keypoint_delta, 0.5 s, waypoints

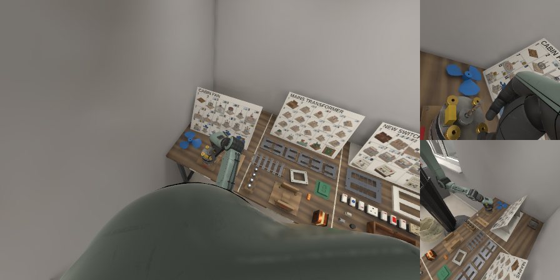R 32 882 504, -2 100 5, -44 -5 90, 11, tips 20 34 148, 21 77 149, 8 53 88, -14 48 79. Base. Head -17 57. Camera 1001, 0 84 54, 100 0 0

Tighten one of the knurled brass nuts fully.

R498515499499499503503499495t500502501i500498501m500500500r500500500 B500500500
